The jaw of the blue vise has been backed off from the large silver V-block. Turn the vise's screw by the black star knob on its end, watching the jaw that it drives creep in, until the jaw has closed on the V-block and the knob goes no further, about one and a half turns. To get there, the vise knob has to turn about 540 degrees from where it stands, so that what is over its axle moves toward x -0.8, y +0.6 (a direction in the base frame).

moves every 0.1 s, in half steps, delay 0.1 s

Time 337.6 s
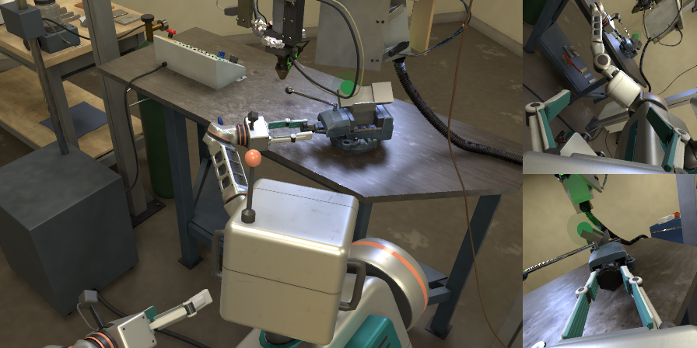C538 R536709567598502519519523405046e501732479 L463696395555536576574436477144e390743316

R500500500642506526500
R500500500640504528500
R500500500640504528500
R498500501638502527500
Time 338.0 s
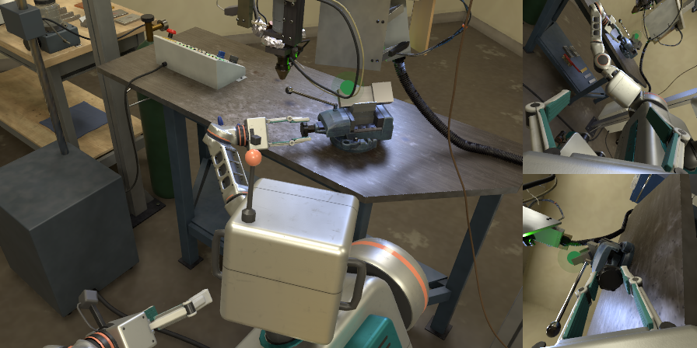C538 R536709567598500518509588453046e501731479 L463696395555536576574436477144e390743316

R498500501618502524500
R498500501596500519500
R498500501576500516500
R500500500567500515500
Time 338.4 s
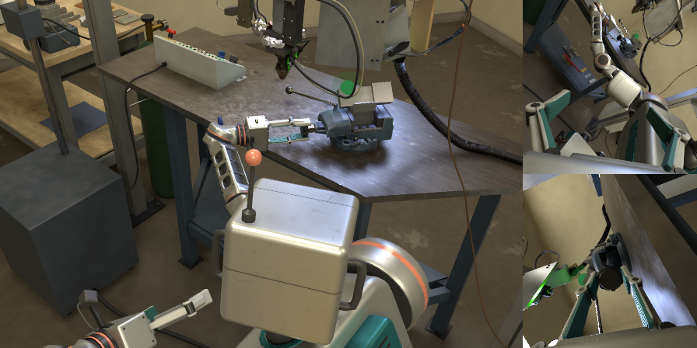C538 R536709567598501518496598517046e502731480 L464696395555536576574436477144e390743316

R498500501556500512500
R500500500545500509500
R498500501527500506500
hold
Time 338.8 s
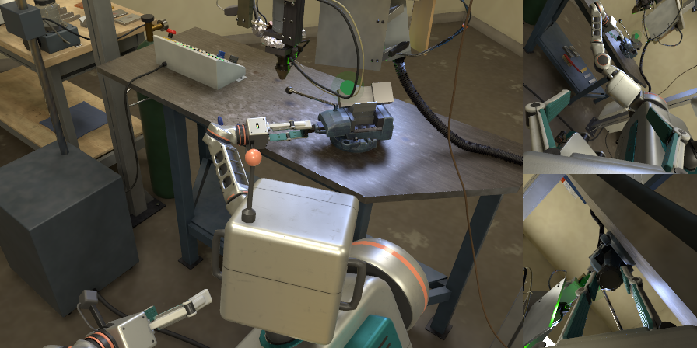C538 R536709567598501518491588547046e502732480 L463696395555536576574436477144e390743316

hold
R500500500505500503500
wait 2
R498500501503500503516
hold
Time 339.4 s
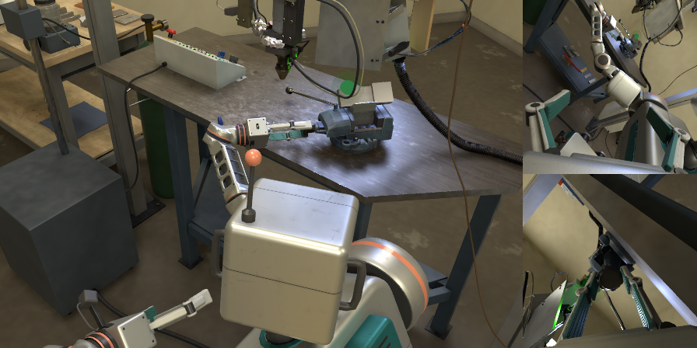C538 R536709567598501518490587549046e502732480 L463696395555536576574436477144e390743316

hold
R500500500502500501500
hold
hold
R489498497500496500500
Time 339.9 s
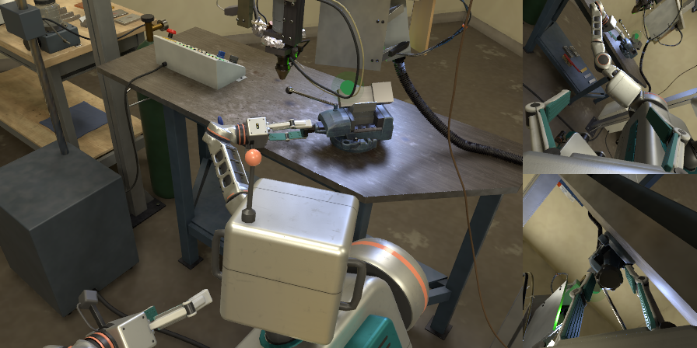C538 R536709567598502518489586550062e502731480 L463696395555536576574436477144e390743316

R468496491500490500500
R440492481500480500500e464520450
R415488468500472500500
R402480455500466500514
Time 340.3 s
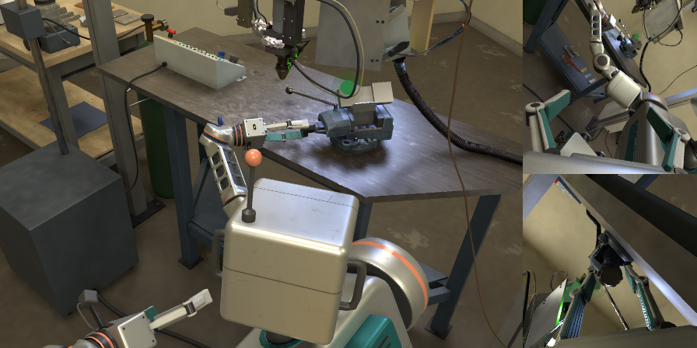C538 R532709566597502522487586550062e500732477 L464696395555536576574436477144e390743316

R401472445500466500500
R418468444500470500528
R437472450499476498500e480532441
R460480466499484498500e492528467
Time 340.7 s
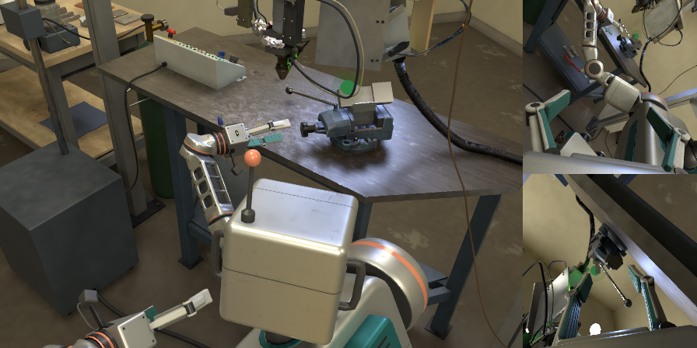C538 R516705558591502541477586546088e492738463 L464696395555536576574436477144e390743316

R480490481
R492496494
hold
hold
